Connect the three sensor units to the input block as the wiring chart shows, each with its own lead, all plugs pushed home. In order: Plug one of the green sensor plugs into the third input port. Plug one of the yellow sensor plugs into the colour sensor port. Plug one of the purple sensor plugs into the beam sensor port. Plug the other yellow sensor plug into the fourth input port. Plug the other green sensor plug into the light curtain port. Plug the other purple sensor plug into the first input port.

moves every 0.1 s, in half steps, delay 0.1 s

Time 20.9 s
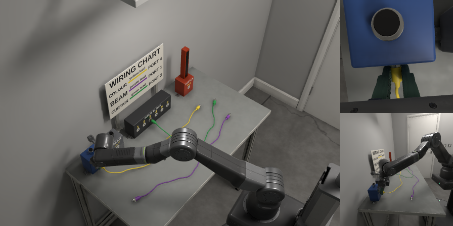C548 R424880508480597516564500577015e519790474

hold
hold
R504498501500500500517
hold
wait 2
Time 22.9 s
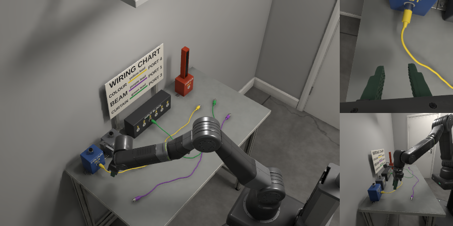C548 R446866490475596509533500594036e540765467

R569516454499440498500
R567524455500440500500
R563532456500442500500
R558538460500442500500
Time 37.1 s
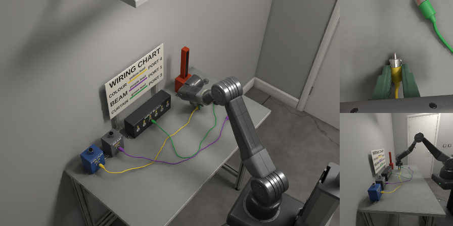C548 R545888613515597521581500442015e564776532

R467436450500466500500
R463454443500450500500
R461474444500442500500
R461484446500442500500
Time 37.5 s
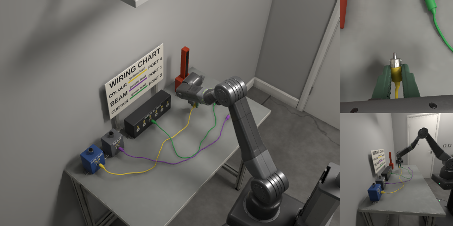C548 R538876604510597524593500463015e566767522

R462490448500442500500
R463490450500442500500
R461494450498442501500
R459496451498444501500
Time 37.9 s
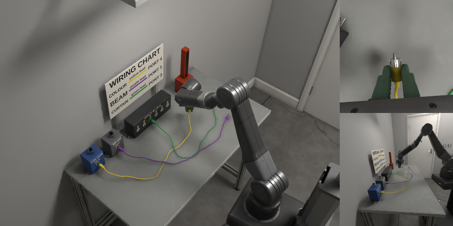C548 R530874593499596526600499505015e567761514

R458498454501444502500
R456500454501442502500
R449504459500440500500
R442508463500442500500
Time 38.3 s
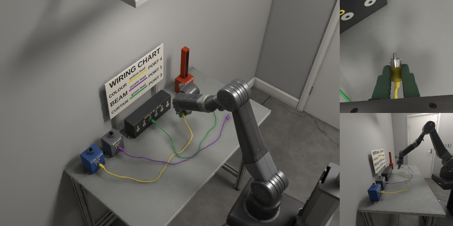C548 R520873583488596523589500546015e566759509

R429512474498452501500
R419516489498464501500
R425520506500480500500
R442518517
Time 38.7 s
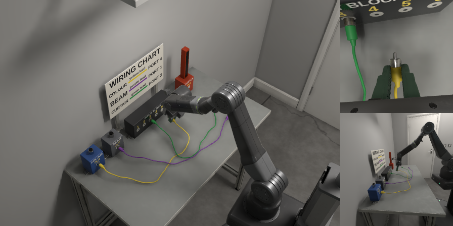C548 R505876578481597517567500574015e560762509

R464510517501498502500
R479506514
R492502507
hold
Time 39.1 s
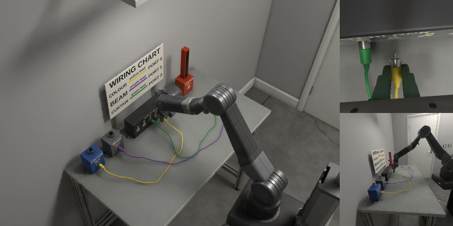C548 R496879582480597517564500577015e554768513

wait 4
R501498497
hold
hold
R496498501
R493498505
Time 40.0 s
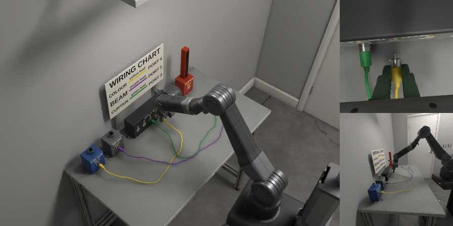C548 R496880582480597517564500577015e554768513

R489500510
R487498511
R487498511
R488498509
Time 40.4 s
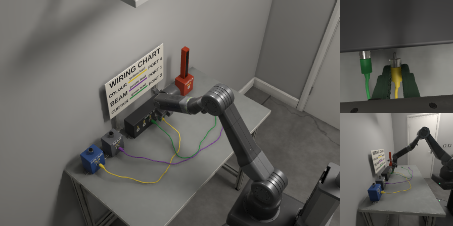C548 R494880584480597517564500577015e552770514

R490498508
R488498509
R487498511
R485498512
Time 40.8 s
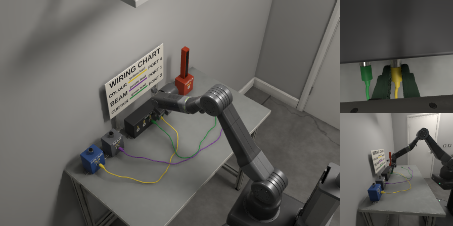C548 R492880586481597516565500576015e551772515

R486498509
R491498505
R496498501
R501498497
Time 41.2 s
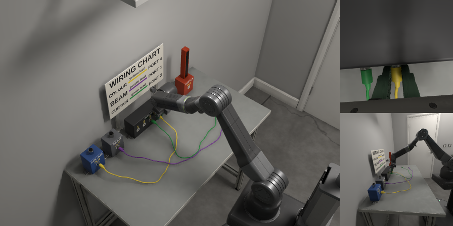C548 R491880587481597516564500577015e550773516

hold
hold
R501498497
hold
R501498497500500500517
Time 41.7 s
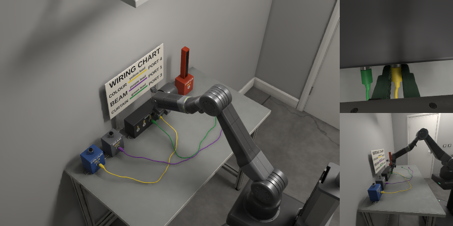C548 R491880587480597517564500576015e551772515

hold
hold
hold
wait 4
R501498497
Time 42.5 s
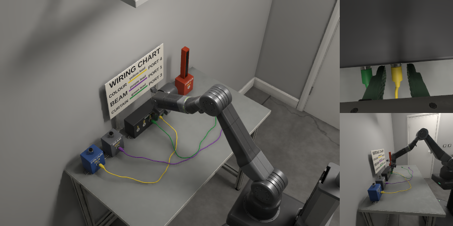C548 R491880586480597517564500577032e551772515

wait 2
R505488496500500500504
R512474491
R536452483
R562438478500502500500
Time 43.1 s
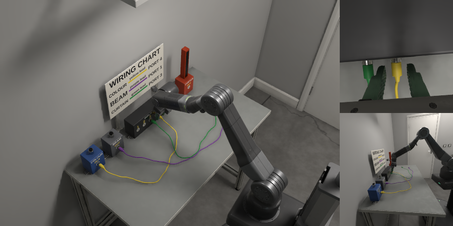C548 R493876585480597517564500577035e552771514

R594446490500510500500
R615466512500522500500
R622482537500534500500
R617490554500544500500
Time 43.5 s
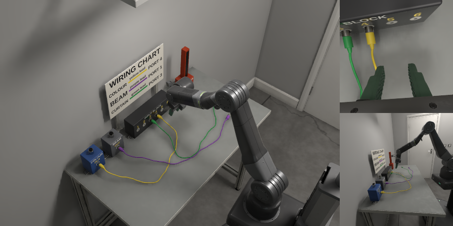C548 R513867585482596519572500569036e565760509

R612498564499550498500
R610502569499552498500
R609508571499552498500
R607514572502552499500
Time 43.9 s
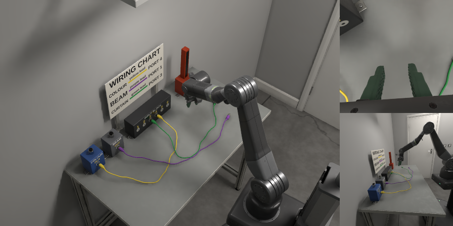C548 R537867599490597523592501538036e573758514

R605524573502552499500
R600536570502550499500
R588546562500546500500
R573550550500542500500
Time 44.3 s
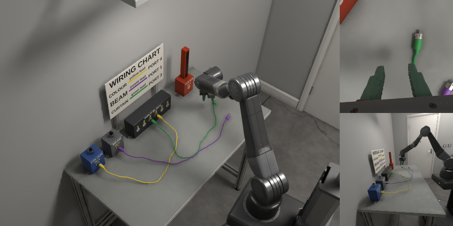C548 R559873615499597526600500502036e579763525

R545542531502530499500
R520528514502516499500
hold
hold
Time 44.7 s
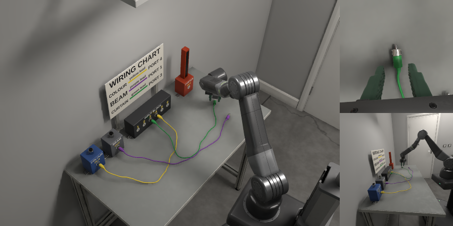C548 R567881621504597525599500483036e580769533

R499498498
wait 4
R501496496
hold
hold
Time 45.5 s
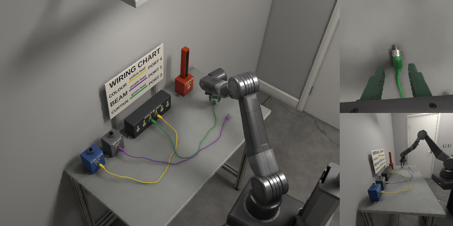C548 R567881621504597525599500483036e580769534

R499498498
hold
R500504500
R504512505500498500500
R505522509500496500500
R504530511500496500500
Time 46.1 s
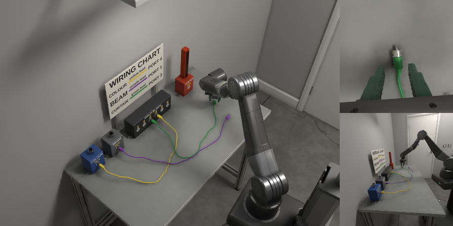C548 R567882621504597525599500483036e580770535

R503530509502496499500
R504524505
R502516499
R501508497500500500500
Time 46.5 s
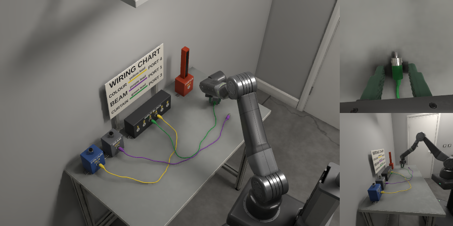C548 R568889624504597526599500486036e579774538

hold
hold
R501500497500500500464
hold
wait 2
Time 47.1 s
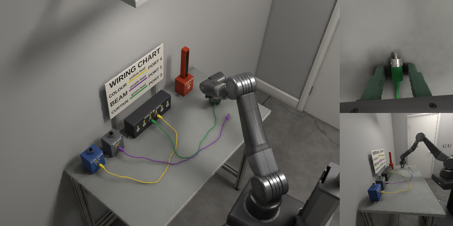C548 R568890624504597526599500486036e579774539

hold
hold
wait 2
R501488497
R501474497500498500500
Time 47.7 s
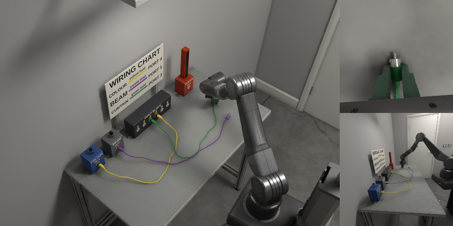C548 R568890624503597526599500486015e579774539

R495448498500486500500
R488428496500472500500
R481430494500456500500
R473448495500444500500
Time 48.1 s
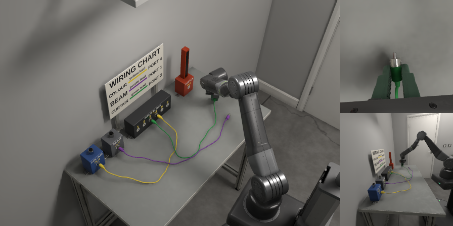C548 R567881624501597526600500497015e581770535

R463470496500440500500
R454484497500440500500
R452498502500440500500
R450508509500440500500
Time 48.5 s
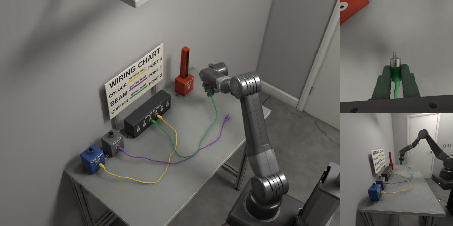C548 R559873623491597524592500538015e581767532

R446514522501442502500
R444516529501448502500
R446518534500468500500
R451518535500488500500
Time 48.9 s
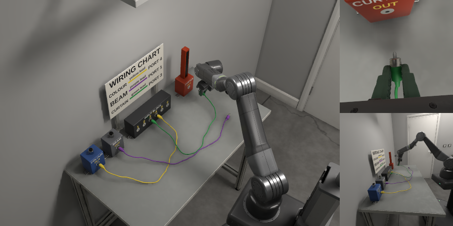C548 R548876628481597518569500573015e577774538

R465512526
R479506514
R493500505
hold
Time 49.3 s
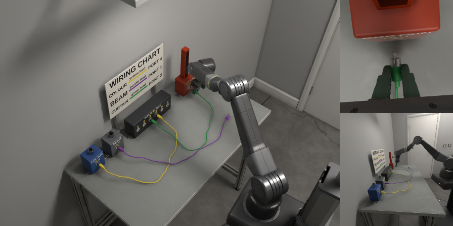C548 R540880634480597516565500576015e573782543

R501498497
hold
R499498498
R499498503
R497498510
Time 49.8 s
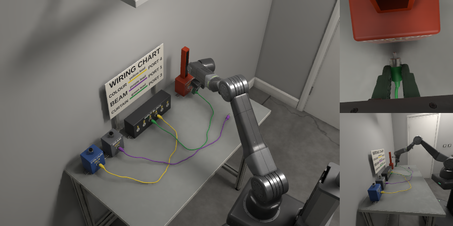C548 R540880634480597517565500576015e573783543

R492498513
R490498512
R489498510
R490498508
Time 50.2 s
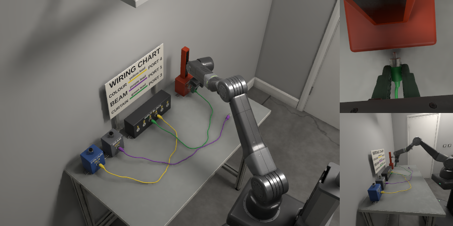C548 R538880637480597516565500576015e572785545

R488498509
R488498509
R486498509
R484498510
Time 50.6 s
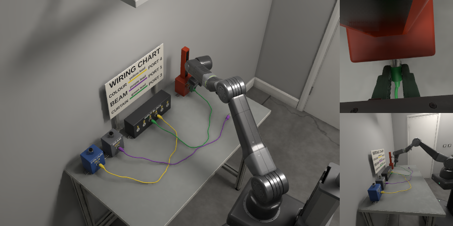C548 R537880639481597516565500576015e571788546

R486498509
R491498503
R496498499
R502498495
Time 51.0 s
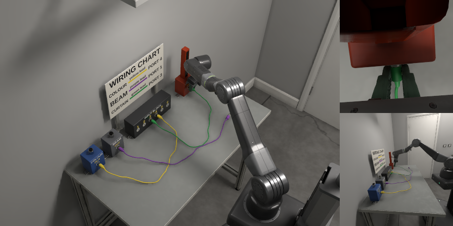C548 R536880639481597515565500576015e570789547

hold
R502498495
hold
hold
R501498496500498500517
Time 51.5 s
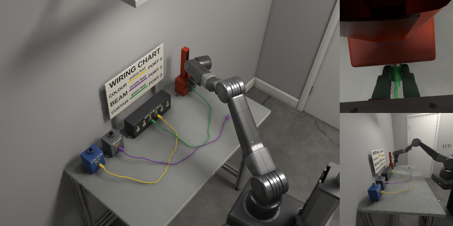C548 R536880639480597517565500576015e570788546

hold
R501498496500500500500
hold
hold
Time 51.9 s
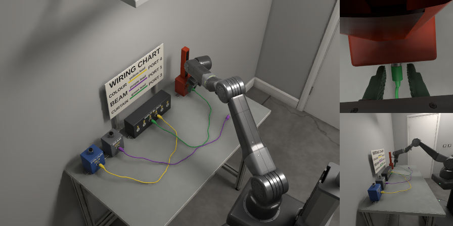C548 R536880639480597517564500576032e570788546

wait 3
R506486494500500500504
R512472487
R532450471
R553438453500506500500
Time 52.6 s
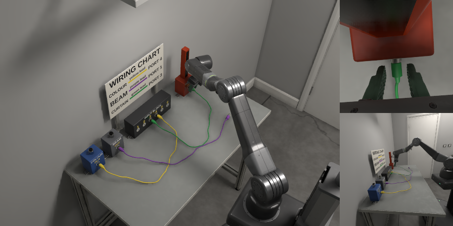C548 R537877638480597516564500576032e571786545

R573444436500524500500
R581464424500542500500
R577482425500554500500
R569490433500560500500
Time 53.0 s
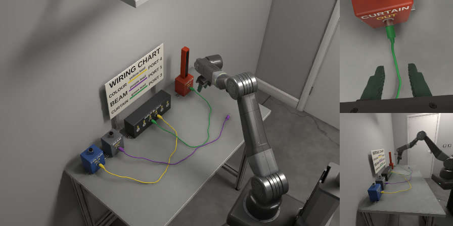C548 R551867626483597520576500565036e580769533

R562500437499562498500
R560506436499562498500
R559514434500562500500
R560520436500564500500
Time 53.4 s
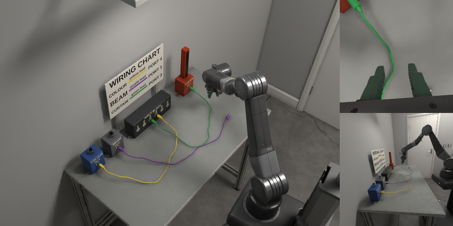C548 R565867612494597525597500525036e585759522

R559530439500564500500
R554538442500562500500
R548544449500558500500
R541546460499552498500
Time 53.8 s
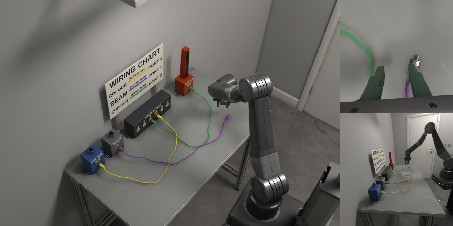C548 R577873600505597526598500479036e587755517

R527536475499536498500
R512522487500520500500
R504508494500510500500
R501502497
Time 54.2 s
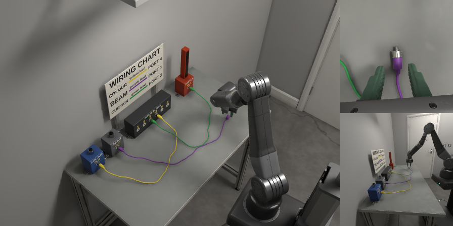C548 R583881594512597523589500454036e586757519

hold
hold
R503508501501498502500
R504518505
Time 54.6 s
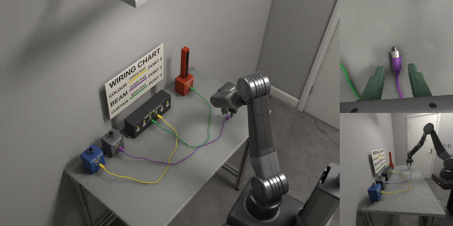C548 R583882594513597522587500451036e586757520

R507526508500498500500
R507528508
R506526504500498500500
R502520499
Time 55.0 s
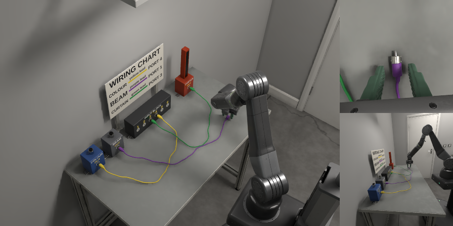C548 R584887596512597523588500453036e585760524

R501512497
R499506498
hold
R499500498502500499464
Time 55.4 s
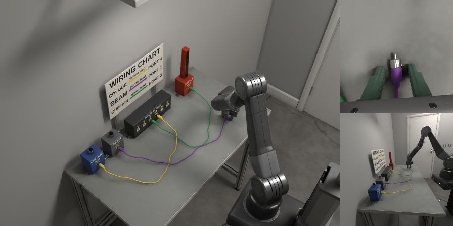C548 R584890596512597523588500453036e585762526

hold
R501500497500500500500
hold
hold
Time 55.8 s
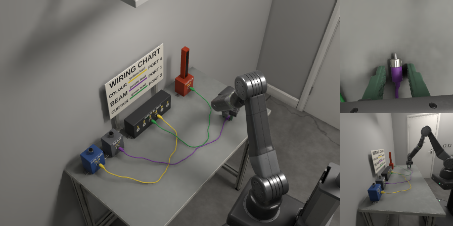C548 R584890596512597523588500453023e585762526

hold
R501500497
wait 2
R499488498
R496474495
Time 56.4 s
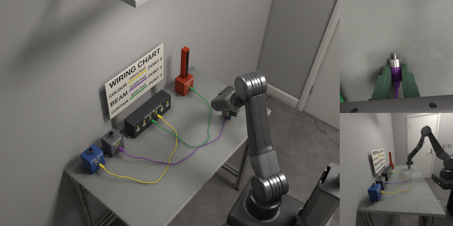C548 R584890596512597523588500453015e585762526

R477450483500496500500
R453434470500492500500
R424438455500484500500
R404456445500474500500
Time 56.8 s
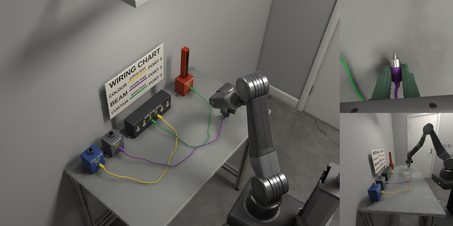C548 R579881594512597523590500456015e585757519

R393472439500460500500
R388480438500450500500
R388486436499446503500
R388492438499444503500
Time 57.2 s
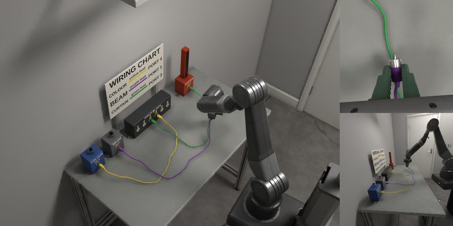C548 R557874582506596526598499481015e579752507

R389496440498444501500
R385498441500442500500
R385500441501442502500
R385502441499442503500
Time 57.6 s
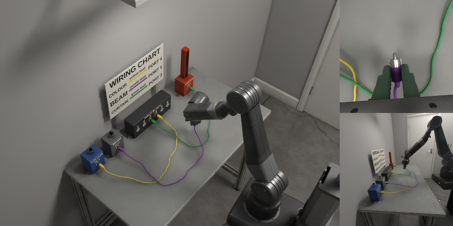C548 R533873569495597526597499522015e573752499

R385504446498444501500
R384508450500446500500
R381510458501450502500
R380510467499458503500
